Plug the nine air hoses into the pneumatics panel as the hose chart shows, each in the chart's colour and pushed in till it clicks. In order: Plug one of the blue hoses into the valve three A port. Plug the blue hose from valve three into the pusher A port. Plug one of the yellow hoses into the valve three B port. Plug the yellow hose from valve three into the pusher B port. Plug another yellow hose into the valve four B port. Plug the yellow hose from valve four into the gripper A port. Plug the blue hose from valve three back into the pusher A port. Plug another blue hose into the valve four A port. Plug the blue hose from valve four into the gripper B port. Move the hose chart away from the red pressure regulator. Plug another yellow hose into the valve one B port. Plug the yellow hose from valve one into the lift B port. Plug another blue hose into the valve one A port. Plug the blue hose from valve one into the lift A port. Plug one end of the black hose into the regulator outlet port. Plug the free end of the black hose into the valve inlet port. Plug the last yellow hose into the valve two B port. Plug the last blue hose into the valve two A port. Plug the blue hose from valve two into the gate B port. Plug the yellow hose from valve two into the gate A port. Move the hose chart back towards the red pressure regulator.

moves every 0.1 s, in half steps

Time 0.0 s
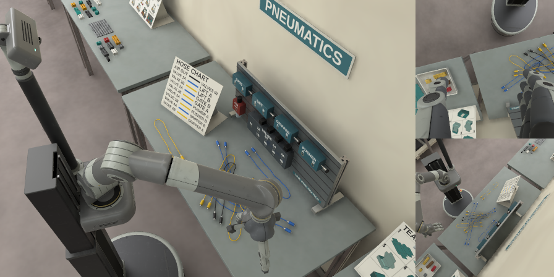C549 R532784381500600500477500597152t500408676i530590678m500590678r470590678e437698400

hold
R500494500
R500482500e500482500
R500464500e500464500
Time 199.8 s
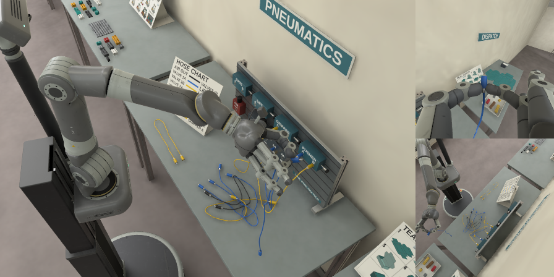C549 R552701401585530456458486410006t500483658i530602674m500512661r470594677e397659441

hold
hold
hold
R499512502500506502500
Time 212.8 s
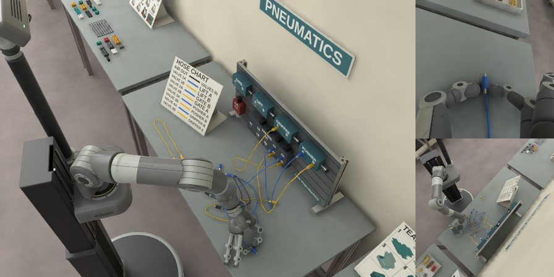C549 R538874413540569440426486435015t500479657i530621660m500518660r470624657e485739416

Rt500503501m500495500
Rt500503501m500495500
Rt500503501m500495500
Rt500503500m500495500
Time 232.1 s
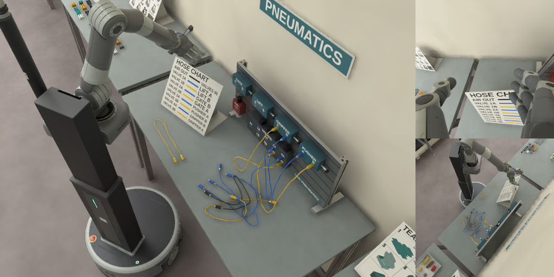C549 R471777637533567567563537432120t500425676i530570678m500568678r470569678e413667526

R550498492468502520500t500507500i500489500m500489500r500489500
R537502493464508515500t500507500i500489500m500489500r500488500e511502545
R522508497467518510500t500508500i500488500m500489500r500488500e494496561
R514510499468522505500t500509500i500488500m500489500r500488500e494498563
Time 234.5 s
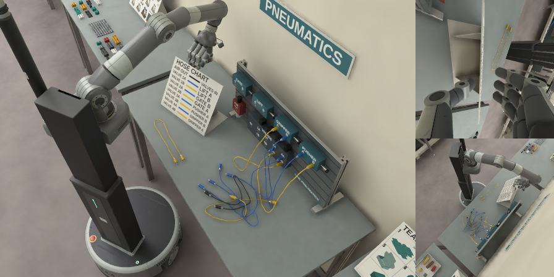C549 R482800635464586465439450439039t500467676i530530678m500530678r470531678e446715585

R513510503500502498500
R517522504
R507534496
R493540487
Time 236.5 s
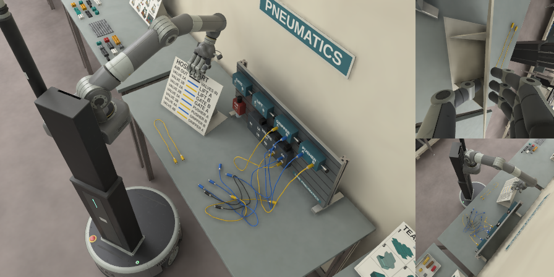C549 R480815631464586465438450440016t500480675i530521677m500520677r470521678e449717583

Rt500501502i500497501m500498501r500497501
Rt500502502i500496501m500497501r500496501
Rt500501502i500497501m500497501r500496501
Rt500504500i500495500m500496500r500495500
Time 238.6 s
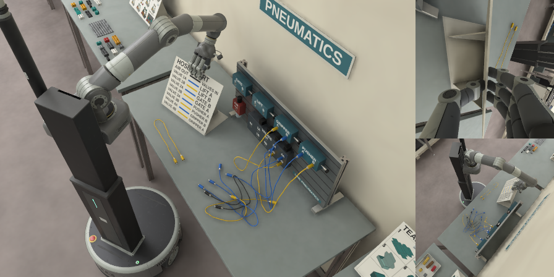C549 R480814630464586464438449440000t500491674i530511677m500511677r470511678e449718583

R498464500
R497444503
R488436509500498500500
R459446534500494500500e478476509
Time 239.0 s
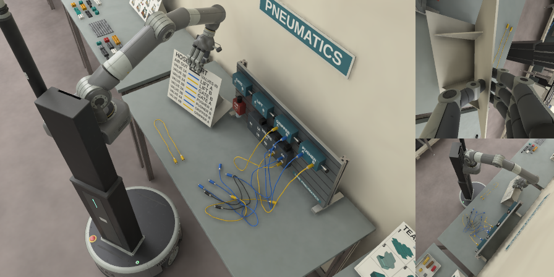C549 R478802632465587465439450439000t500492674i530511678m500511677r470511678e446712583

R426466561498492500500
R407484578498490500500
R402498581500490500500
R417520567500492500500e475516541
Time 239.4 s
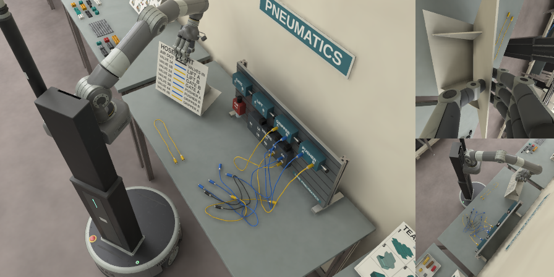C549 R458800649468587462443450435000t500492674i530511678m500511677r470511678e438710591

R440538549500494502500
R468552528500496502500
R490556509
R498546500
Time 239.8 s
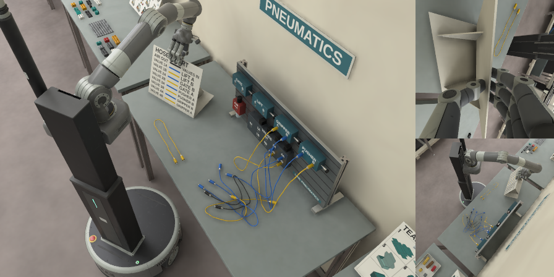C549 R452811654468586460445449434000t500492674i530511678m500511677r470511678e436716597

R501534498
R502516500
hold
R500500498
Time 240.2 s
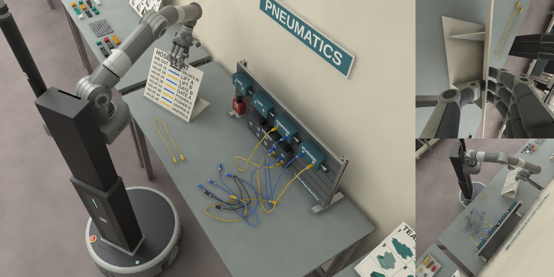C549 R452814654468586461445449434000t500491674i530511678m500511677r470511678e437718597

hold
R500502500t500522488i500486494m500487495r500486494
Rt500508496i500495498m500496498r500495498
Rt500499500i500501500m500501500r500501500
R500502498t500498500i500502500m500502500r500502500
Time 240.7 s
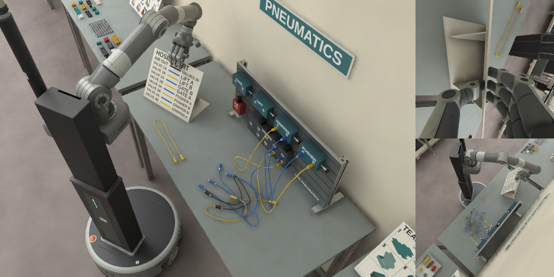C549 R452815654468586461445449434000t500489675i530512678m500512677r470512678e437718597

Rt500498500i500503500m500503500r500503500
Rt500497500i500504500m500504500r500504500
Rt500485500i500512500m500512500r500512500
Rt500484500i500510500m500510500
Rt500488501m500507501r500508500
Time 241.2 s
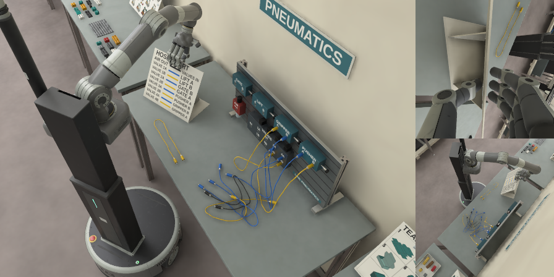C549 R452815654468586461445450433019t500479675i530521678m500521677r470521678e437718597

Rm500503501
R500496502
R506482509
R512464516
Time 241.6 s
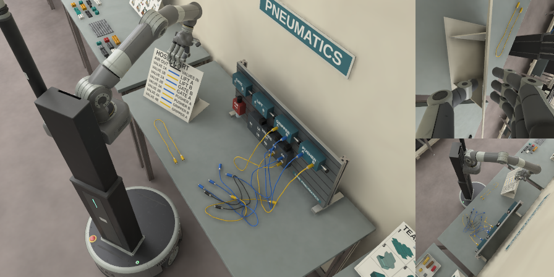C549 R453813655468586461445450433027t500473676i530524678m500524678r470524678e437718598

R521440526
R529426534
R523436529
R515458521
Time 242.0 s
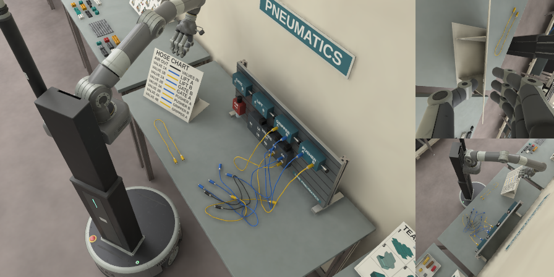C549 R458799661468587461445450433028t500473676i530524678m500524678r470525678e433721602

R509478510
hold
R500502498
hold
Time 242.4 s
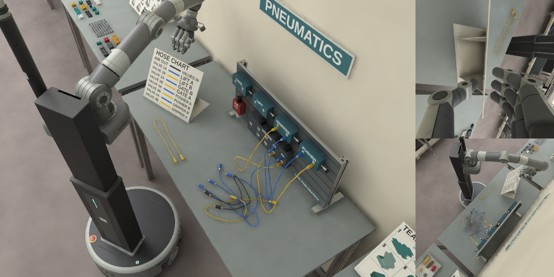C549 R459796662468586461445450433028t500473676i530524678m500524678r470525678e432723604

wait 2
Rt500497501i500506502m500504501r500505502
Rt500481506i500523504m500519505r500523504
Rt500457506i500557503m500543505r500557502
Rt500441500i500579488m500553500r500579488
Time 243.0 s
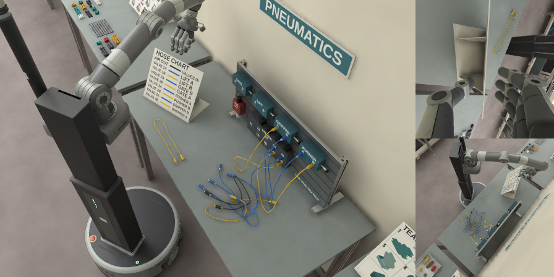C549 R459796662468586461445450433060t500458681i530547683m500542683r470547683e432723604

Ri500570480m500548495r500570480
Ri500541481
Rt500484495i500518489r500518489
Rt500492497i500512491r500512491
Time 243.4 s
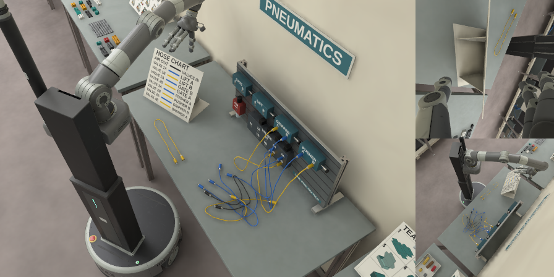C549 R459796662468586461445450433152t500413678i530615665m500589679r470615664e432723604

Ri500510492r500509493
R501496494502502500500t500506499m500492500
R502492483508504500500t500510499m500489500r500503497e522456456
R501486471516508498500t500510499m500489499
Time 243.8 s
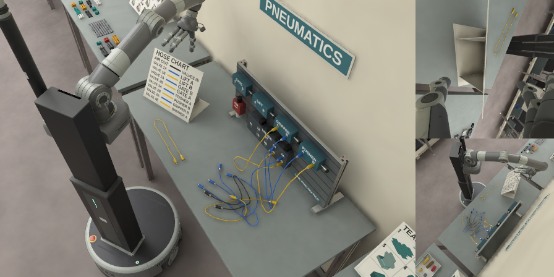C549 R459796661468587463444451433144t500415677i530624657m500582679r470624658e434719600

R501480461522512497500t500509499m500490499
R498476457526514496500t500508499m500489499
R497476453528516497500t500507500m500488500
R497472445532516496500t500507500m500488500
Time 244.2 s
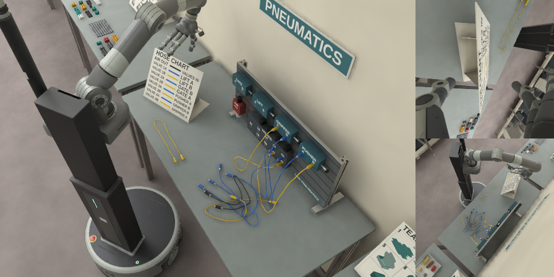C549 R459792652468593483436466431121t500425676i530625657m500569678r470624657e438699579

R500470438538516495500t500507500m500487500
R499468434540516495500t500507500m500488500
R498470431540516495500t500508499m500488500e436414394
R500474430539514493500t500508500m500487499e414420414
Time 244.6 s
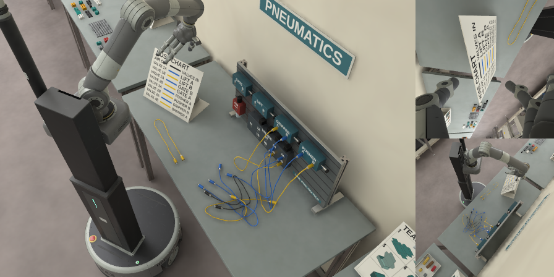C549 R458785639473595515426489433099t500432676i530625657m500555678r470625657e429678553

R502480430537514489500t500509500m500488494e407432428
R505492425536514485500t500510500m500488488e411446437
R511504423533514482500t500510500m500487484e419460445
R515518424528514479500t500510500m500489488
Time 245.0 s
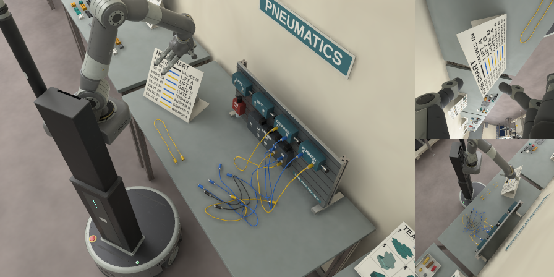C549 R460783623487590543420516442072t500442676i530625657m500538667r470625657e409665539

R518540430519514475500t500510499m500489493
R522556435512516472500t500511493m500490498
R524566445504518474500t500512488m500494499
R524572455496518476500t500512484m500495500
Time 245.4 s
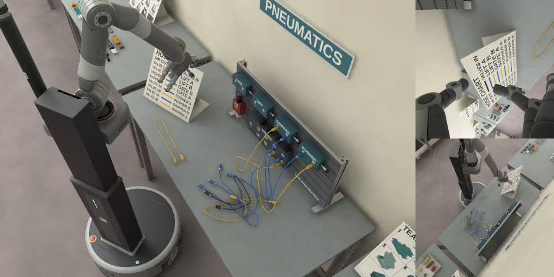C549 R465795609510585552419537455047t500455671i530625657m500526660r470625657e404664533

R524576463491518480500t500513487m500496500
R521578466487520480500t500510492m500497500
R519580469486520483500t500507497e598548452
R521582468482522484500t500505500
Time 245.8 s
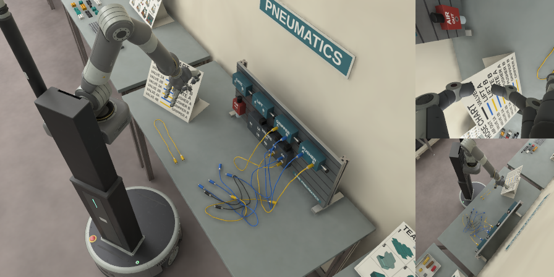C549 R470812600529586541419545462030t500469657i530625657m500522660r470625657e421671524

R519592467477524483500t500505501
R511598458470526487500t500503500m500499499
R506596447463526492500t500507498i500496503m500491496r500496503
R498590439458526498500t500501500i500500501m500499500r500500501e557552593
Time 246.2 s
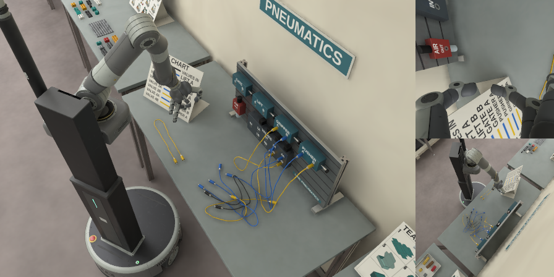C549 R473833589543589516417545467024t500473657i530624657m500521659r470624657e439684533

R486582431454524505500t500506498i500497503m500492497r500497503e545552596
R476574424447520511500t500501501i500502498m500505502r500502499e535552596
R468562419444514515500e530556590
R462554419443512520500i500502498e531562579
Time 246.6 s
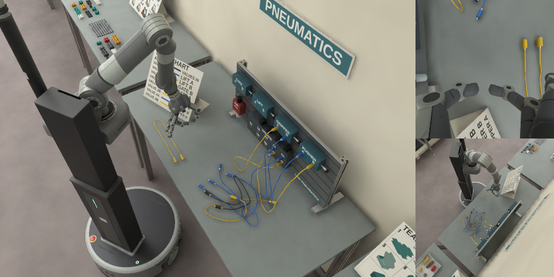C549 R468849570536590476410526465020t500476657i530623658m500520659r470624657e448695551

R458550419442508522500e534574574
R459548423443502522500e531584577
R463542433451500518500e520580577
R471534447460500514500e515574564
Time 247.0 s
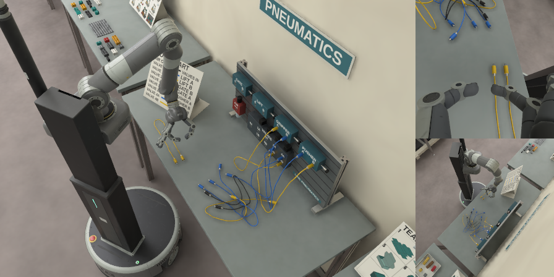C549 R459859551521577440407496462023t500476658i530625657m500522660r470625657e454711565

R482524467473498508500
R491516481484498504500
R496508491492500502500
R500504498
